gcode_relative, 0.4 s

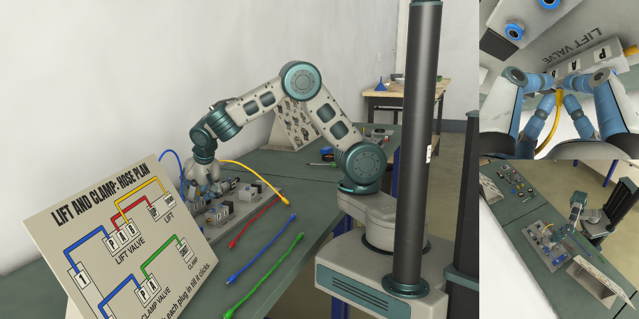R 623 168 67, 50 -22 -83, 79 50 35, 25, tips 0 -23 156, 20 0 156, 0 21 156, -21 0 156. Base. Camera -463 916 521, 74 -62 -26, -65 -76 -3

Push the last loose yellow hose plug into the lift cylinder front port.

G91 G1 X-33.0 Y8.7 Z19.8 A0.5 B1.5 C0.1 S53.3
M100 (thumb) 0.0 -5.8 -0.1
M100 (index) 4.0 0.0 -0.1
M100 (middle) 0.0 2.8 0.1
M100 (ring) -1.9 0.0 0.0
